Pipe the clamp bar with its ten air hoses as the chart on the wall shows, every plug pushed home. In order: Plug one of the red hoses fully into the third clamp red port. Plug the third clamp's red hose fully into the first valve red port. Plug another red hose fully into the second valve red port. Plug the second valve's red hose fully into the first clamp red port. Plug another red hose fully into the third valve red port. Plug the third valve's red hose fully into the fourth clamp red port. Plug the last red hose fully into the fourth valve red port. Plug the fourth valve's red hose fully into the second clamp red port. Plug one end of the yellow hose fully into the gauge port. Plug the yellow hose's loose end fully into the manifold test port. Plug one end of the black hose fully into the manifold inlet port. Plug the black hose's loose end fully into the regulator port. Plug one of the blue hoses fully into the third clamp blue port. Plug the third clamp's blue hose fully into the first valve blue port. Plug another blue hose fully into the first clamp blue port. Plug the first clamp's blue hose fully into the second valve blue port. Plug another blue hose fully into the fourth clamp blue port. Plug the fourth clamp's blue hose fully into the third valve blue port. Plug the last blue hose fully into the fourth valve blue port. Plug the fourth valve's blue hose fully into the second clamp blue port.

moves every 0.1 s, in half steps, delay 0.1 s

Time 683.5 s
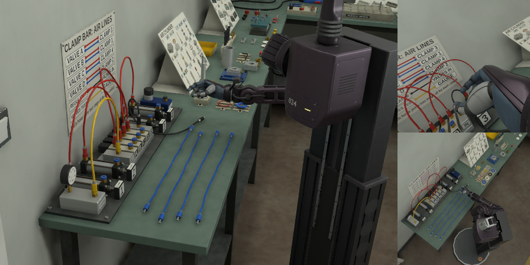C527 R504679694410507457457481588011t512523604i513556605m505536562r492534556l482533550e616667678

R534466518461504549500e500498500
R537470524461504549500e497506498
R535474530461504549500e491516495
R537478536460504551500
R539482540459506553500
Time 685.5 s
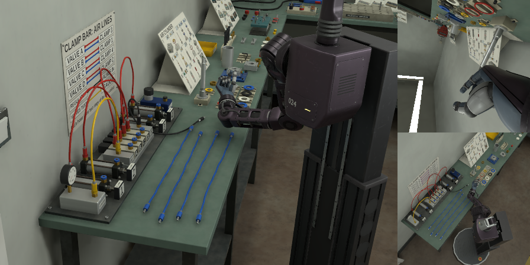C527 R542684747536420548462535586011t512523604i513556605m505536562r492534556l482533550e584692669

R491550543466510554500
R483548541466510557500
R475548539466508557500
R466546533468506558500
R461542530468506558500
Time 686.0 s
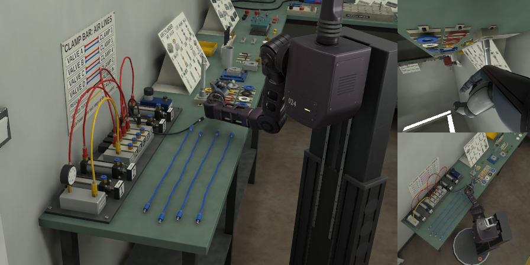C527 R540699759570462561451538579011t512523604i513556605m505537562r492534556l482533550e567694670

R454538526470504559500
R446534524472502558500
R439526520472502558500
R435520519474500559500
R430512516476500560500
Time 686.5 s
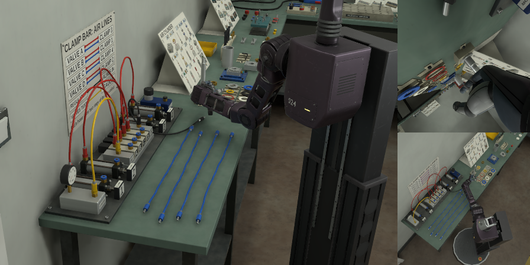C527 R527709765577517561437528572011t512523604i513556605m505537562r492534556l482533550e551691673

R425504516477498558500
R429496514479498555500
R436494511482498550500
R447492508487498541500
R462494505492498530500
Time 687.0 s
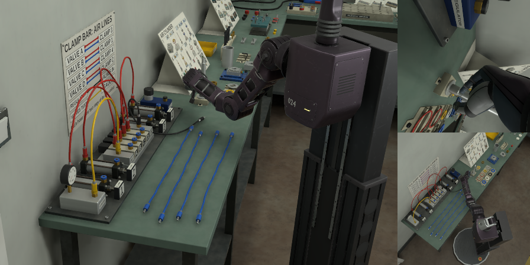C527 R509712769558560554428508569011t512523604i513556605m505537562r492534556l482533550e540685677

R480496502
R494498499500500504500
hold
hold
R500496496
R499478486
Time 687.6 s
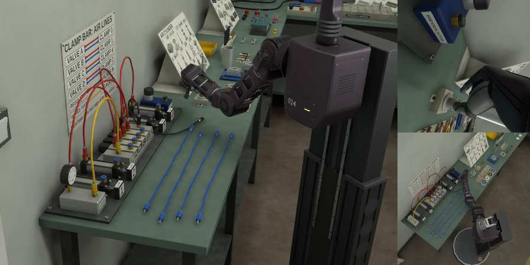C527 R505711770552567553427502568011t512523604i513556605m505536562r492534556l482533550e539684677

R497460470503498499500
R492448444507494497500
R489454421510490494500
R496484405509482496500
R508520400504474500500
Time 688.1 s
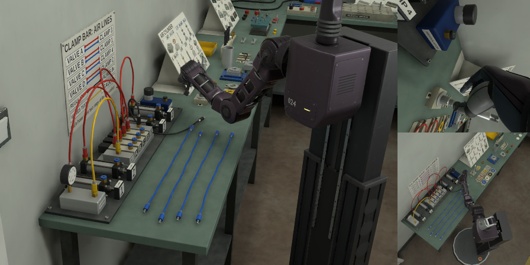C527 R503702758550563559423500564011t512523604i513556605m505537562r492534556l482533550e542691667

R520538405498470503500
R525536415492472502500
R523530434491478499500
R516524454491484499500
R507514476
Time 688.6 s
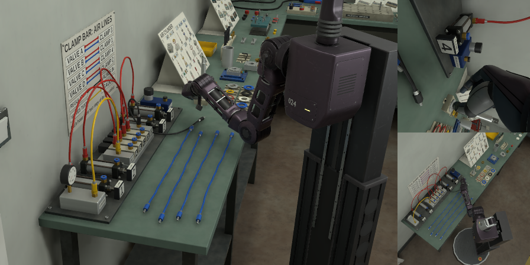C527 R507709738535566567411501545011t512523604i513556605m505537562r492534556l482533550e558699654

R503504490
hold
R499500497
hold
R504510500500502500500
R510530506499510497500
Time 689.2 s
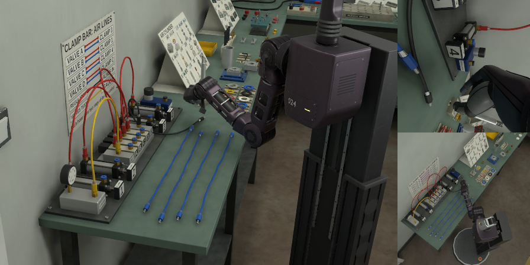C527 R507711736533567566410502543011t512523604i513556605m505537562r492534556l482533550e559700654

R517548510499516497500
R516554512500518500500
R514544508500514500500
hold
R503506499
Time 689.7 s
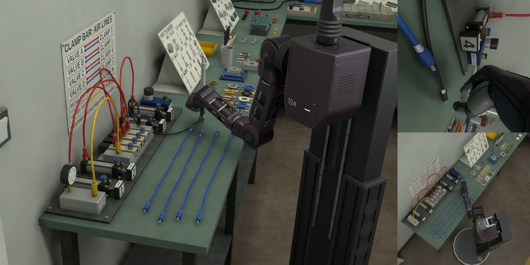C527 R511722739542567561416503554011t512523604i513556605m505537562r492534556l482533550e557700651

hold
hold
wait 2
R501496498
R500496500500502500500
hold
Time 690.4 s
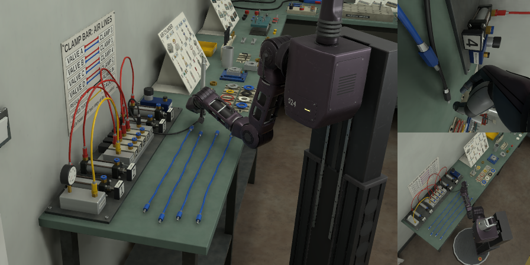C527 R511722739542567561416503554011t512523604i513556605m505537562r492534556l482533550e557700651

hold
hold
R503514499
R503528499502502501500
R503534499
R501526498
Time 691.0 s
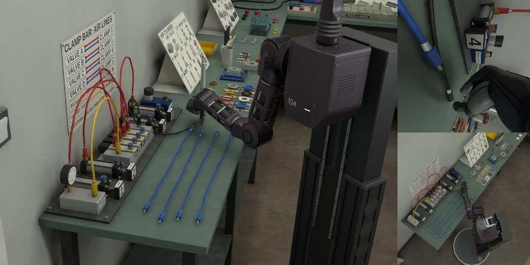C527 R511726739543567561417503555011t512523604i513556605m505537562r492534556l482533550e556700651

R501518498
R501512498
R499506497
hold
hold
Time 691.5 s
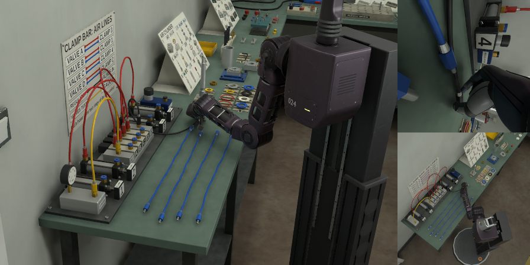C527 R512729739543567561417502555011t512523604i512556605m505537562r492534556l482533550e556700650

Rt500504500i500495500
hold
R498502499t500504500i501494500
Rt500504500i501492499
Rt500504500i501492499
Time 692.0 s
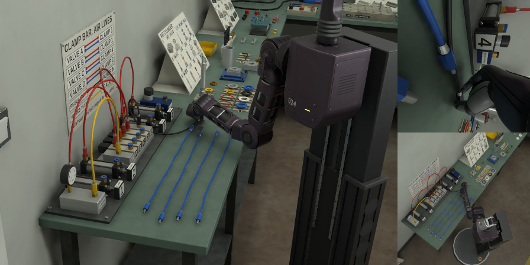C527 R511729739542567561417502555006t512527604i513553606m505537562r492534556l482533550e556700650

Rt501500500i501495499
Rt502515495i503482493m500500499r500500499l500500499
Rt504529486i507469483m500500497r500500497l500500498
Rt506538477i509462474l501500498
Ri508464476m500500497l501500498
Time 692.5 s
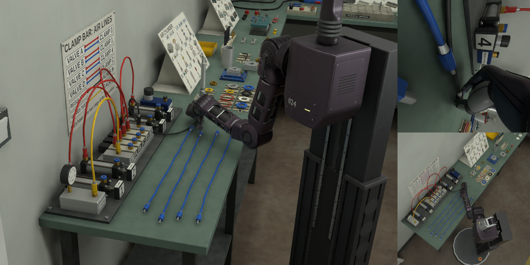C527 R511729739542567561417502555001t513529604i513549605m505537560r492534553l482533548e556700650

Rt505537477i508464475m500500497r500500498l501500498
R500498496t505536478r500500498
R499490497i509463475m500500497r500500498l500500498
R501478498
R501470498t504530484i507468481m500500498r500500498l500500498
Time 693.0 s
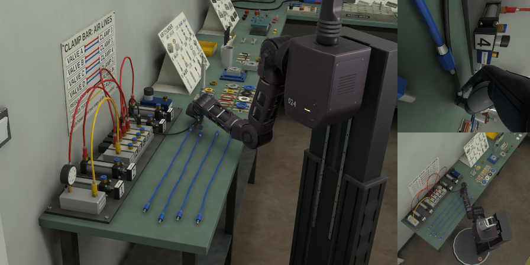C527 R511727739543567561417503555000t513530604i513549605m505537556r492533551l483533546e556700651

R501476498t502523490i505475488m500500498r500500498
Rt501517493i503481492m500500498r500500498l500501498
Rm500500498r499501498
Ri502481492m500501498
hold
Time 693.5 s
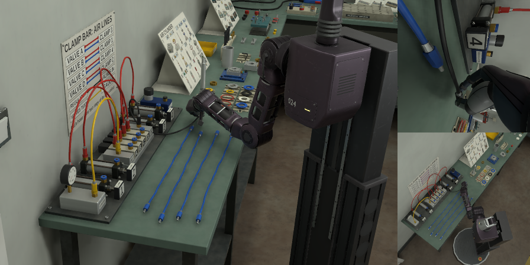C527 R511724739543567561417503555000t510531603i519549606m505537553r492534548l482534544e556700651

Rt506516494i498480491r500501499l500501499
Rl501500500
Rl501498502
Rt502519493r500501500
hold
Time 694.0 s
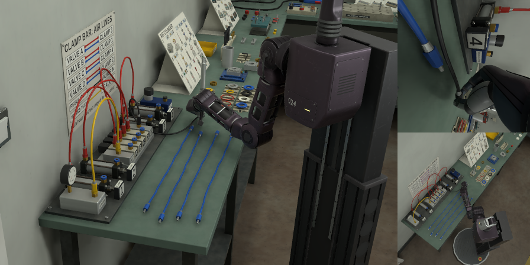C527 R511724739543567561417503555003t514528604i513549605m505538552r492535547l483532545e556700651

Rt500520492
hold
Rt500520492
hold
hold
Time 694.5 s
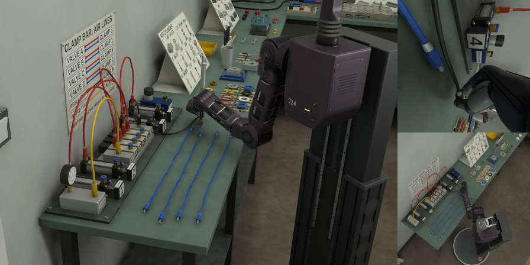C527 R511725739543567561417503555002t513529604i513549605m505538552r492535547l483532545e556700651

hold
R501488498502502513500
R501478503503502527500
R499472506501500545500
R497474512500500556500
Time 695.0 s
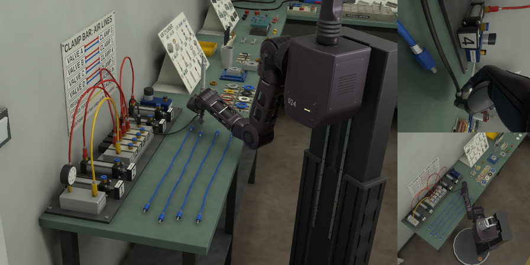C527 R511721740531573561418488556002t513529604i513549605m505538552r492535547l483532545e559700650

R493476516496498561500
R489476519494496561500
R484474523488494560500
R480472525482492557500
R475466527477492551500
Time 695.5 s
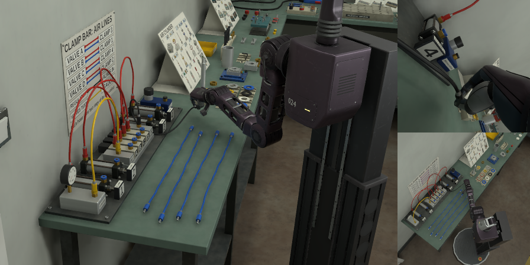C527 R506715745488583555432453556002t512529604i513549605m505538552r492535547l483532545e566699656

R472464528471490548500
R467458529466490545500
R464454530459490541500
R461452530453492535500
R460450532449492530500
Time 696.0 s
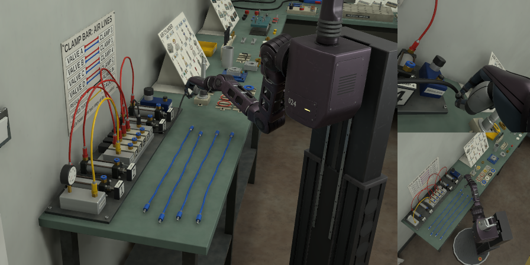C527 R496705753453585525446450568002t511529604i513549605m505538552r492535547l483532545e568692673

R458454531444496525500
R459456529439498520500
R460466528441504514500
R464476525441510509500
R467498520446514505500
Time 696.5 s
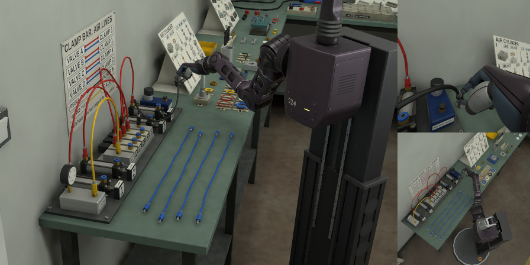C527 R486696759439577483453482587002t510529604i513549605m505538552r492535547l483532545e557679690

R469516514452516502500
R471530506468516499500
R473532498482512499500
R484520495
hold
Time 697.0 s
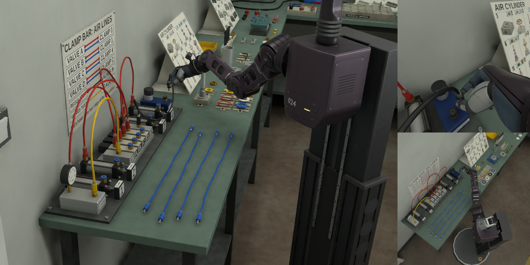C527 R479702761436570470463505593002t509529604i513549605m505538552r492535547l483532545e548673693

hold
hold
hold
hold
hold
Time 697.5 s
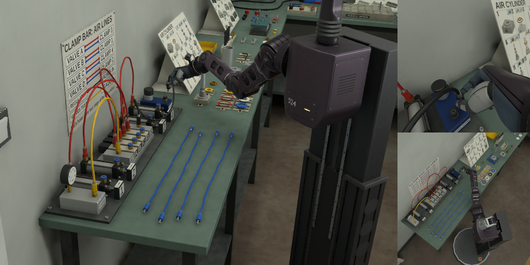C527 R479702761436571471463505593002t509529604i513549605m505538552r492535547l483532545e549673693

R499500495
hold
R499498495499500502500
hold
hold
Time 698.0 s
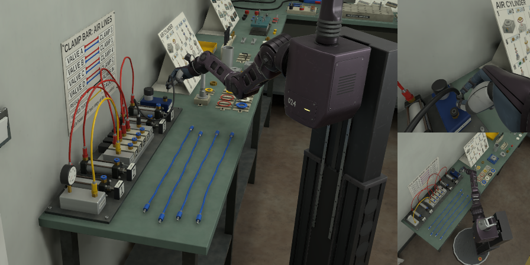C527 R479702761435570470463505593002t509529604i513549605m505538552r492535547l483532545e548673693

hold
hold
hold
hold
hold
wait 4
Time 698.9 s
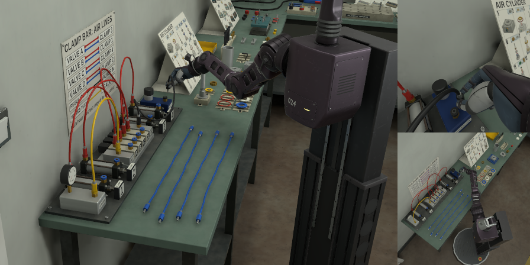C527 R479702761435570470463505593002t509529604i513549605m505538552r492535547l483532545e548673693

hold
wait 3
R495502492493500496500
R490506485485502494500
R485508482482500491500
R485508482484500493500
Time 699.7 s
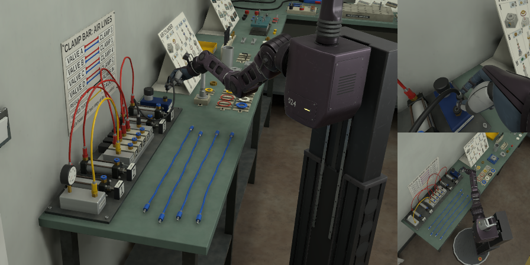C527 R477703759437570465464514592002t508529604i513549605m505538552r492535547l483532545e547672694

R490506485487500495500
R494506490493500496500
R497506493497500498500
R499508495
R500508496
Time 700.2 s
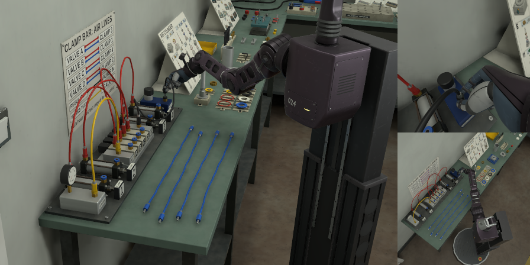C527 R476706757439569460464521591002t508529604i514549605m505538552r492535547l483532545e545670694

R500510496
hold
hold
hold
R499500497
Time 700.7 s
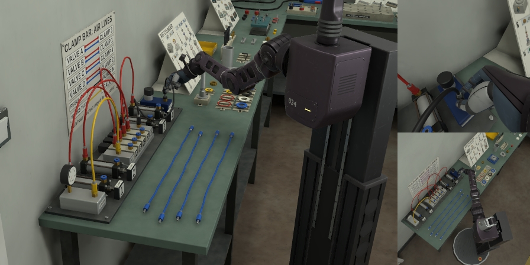C527 R476706757439569461464520591002t509529604i514548605m505538552r492535547l483532545e544670695

R500494496
R502492497
R502492497
hold
hold
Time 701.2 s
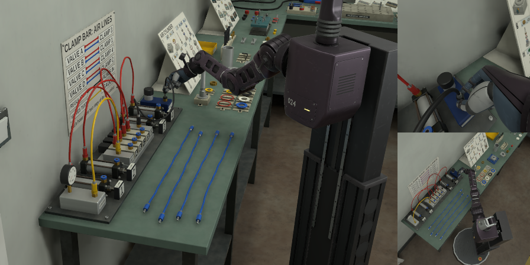C527 R476705757439569460464521591002t508529604i514548605m505538552r492535547l483532545e545670694

hold
R499502497
R499504497499500497500
R499506497
R499508497
R500508496
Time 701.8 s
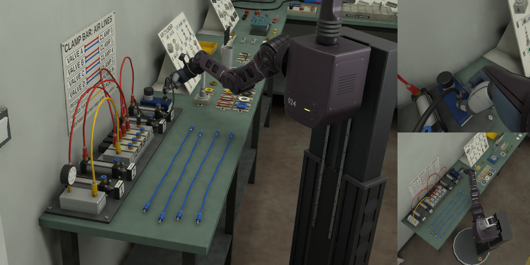C527 R476706757440569460465522591002t509529604i514548605m505538552r492535547l483532545e544669695

hold
hold
R499498497
R499492497
R500492496
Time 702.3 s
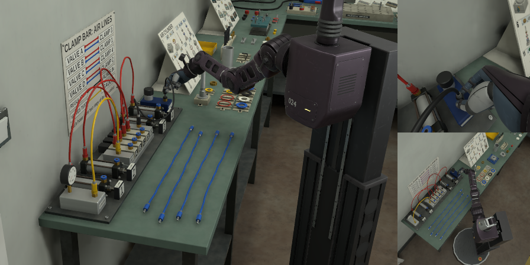C527 R476706757440570460465522591002t509529604i514548605m505538552r492535547l483532545e545669695

R501492494
R503494495
hold
hold
hold
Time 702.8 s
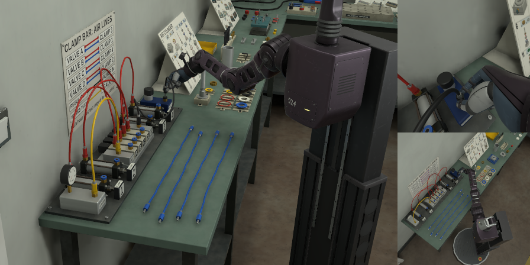C527 R476705757440570460465522591002t508529604i514548605m505538552r492535547l483532545e545670695

R499500497504500498500
R500502496505500496500
R500508496505500496500
R500510496
hold
hold
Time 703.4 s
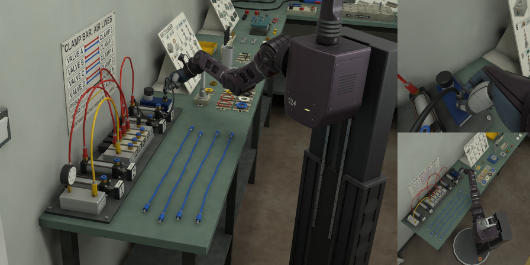C527 R476706757442572462465520592002t509529604i514548605m505538552r492535547l483532545e545670694

hold
R501510498
R502512497
R500512496
hold
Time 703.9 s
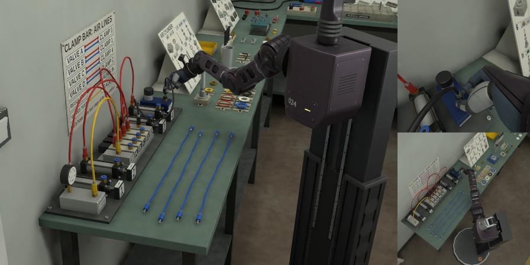C527 R476706757441572462465519592002t510528604i514548605m505538552r492535547l483532545e545670695

hold
hold
R502502497
R502492497
R499492497
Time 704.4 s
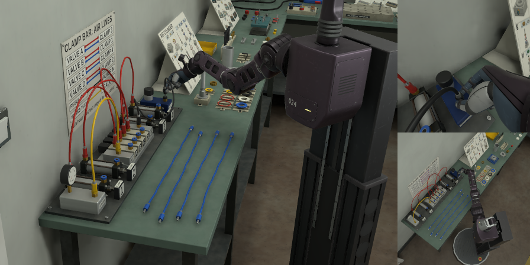C527 R476706757442572462465520592002t509528604i514548605m505538552r492535547l483532545e545670695

R497492498
hold
R499496497
hold
hold
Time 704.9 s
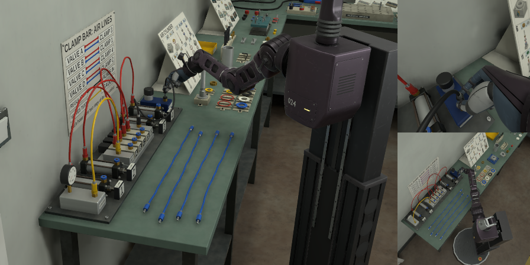C527 R476705758442572462465520592002t508528604i514548605m505538552r492535547l483532545e545670695

hold
hold
hold
hold
hold
hold
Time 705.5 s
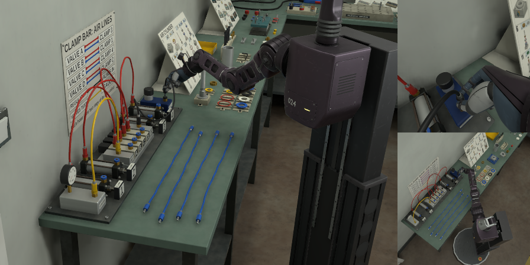C527 R476705758442572462465520592002t508528604i514548605m505538552r492535547l483532545e545670695

hold
hold
hold
hold
R499500497496500495500
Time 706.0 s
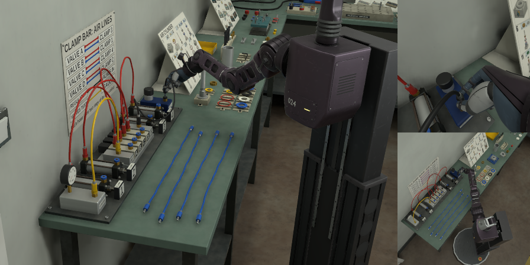C527 R476705758442572462465520592002t508528604i514548605m505538552r492535547l483532545e545670695

R499502497492500493500
R499506497
R502510497
R502508497
R500508496
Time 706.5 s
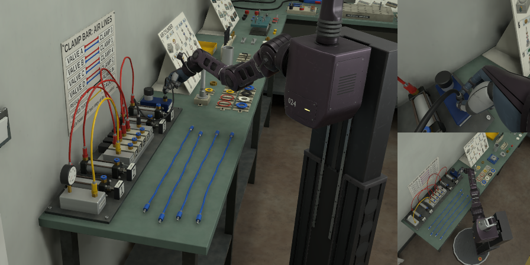C527 R476706758444572460465524591002t508528604i514548605m505538552r492535547l483532545e543667696

hold
hold
hold
R500498496
R500492496
R502492492
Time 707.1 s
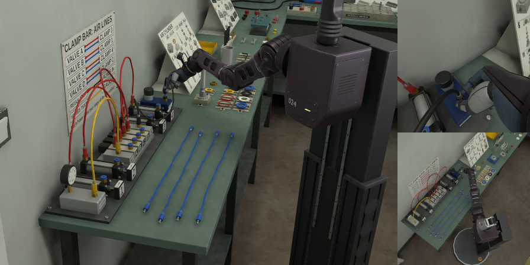C527 R476706758444572460466524591002t508528604i514548605m505538552r492535547l483532545e543667696

R504492489
R504494489
hold
hold
hold
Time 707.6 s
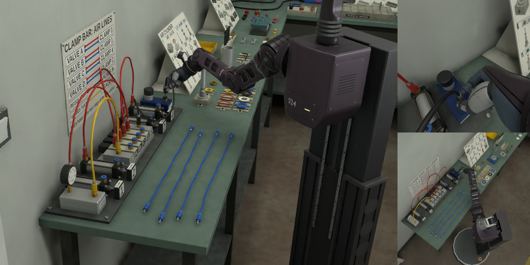C527 R476705757444572460466524591002t508528604i514548605m505538552r492535547l483532545e545669695

R499500497
R499504497501500498500
R500508496
R500508496
R500506496
hold
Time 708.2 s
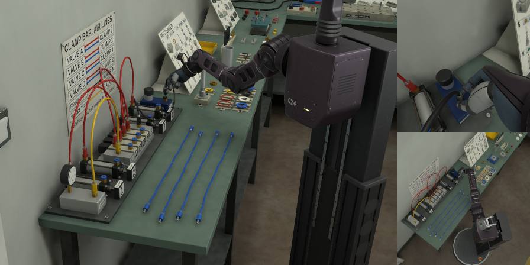C527 R476707757444573460466524591002t508528604i514548605m505538552r492535547l483532545e544669695

hold
R499504497496500495500
R498508499492500493500
R498510499492500493500
R499512497494500494500
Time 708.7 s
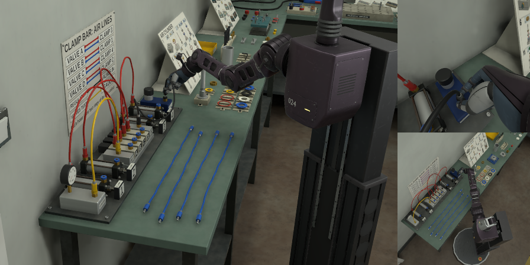C527 R476707757446573458466527590002t508528604i514548605m505538552r492535547l483532545e542665697

R499514497
R499512497
hold
R501510494
hold
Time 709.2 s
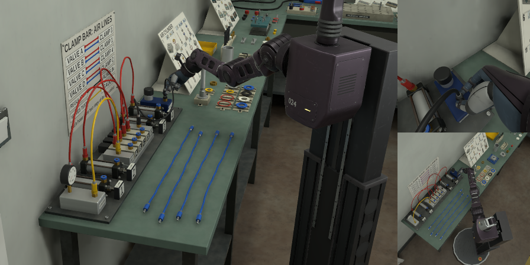C527 R476708757447573456467529590002t509528604i514547605m505538552r492535547l483532545e541663698

hold
hold
R500504496t502511497i501491497
R500500496t499500500i500499500
Rt500498500i500502500
R501500494t501496500i500504500
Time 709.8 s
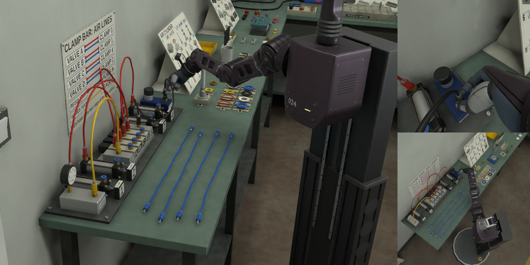C527 R476708757448573456467530589004t509526604i514548605m505538552r492535547l483532545e541664698

R501496494510496499500
R500490493517492499500
R499488495522490499500i499502500
R500488496523488500500t501501500i499502500m500499504r500499504l500500502
R500488496524488498500t502501500i499502500m500499505r500499503
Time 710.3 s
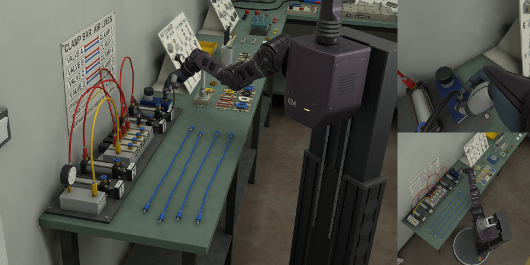C527 R476707757451578462462520590010t510523604i514552605m505538552r492535548l483532545e544668696

R500486496527488497500m500499507r500498503l500500502
R499486495527486497500m500500504r500499504l500501503
R500488493524488498500t501501500m500501503
R499492495516492500500m500500502
Rm500500502
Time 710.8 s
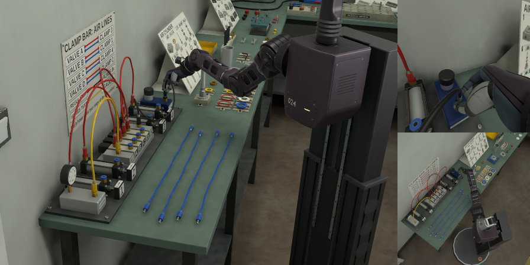C527 R476705757456586475453501588009t512524604i513554605m505537560r492533554l482533549e548672694

Rr500500501
Rm500500501
Rt501500500
R500496496i500496500m500500501r500500501
R502490497
R502488497i500495500
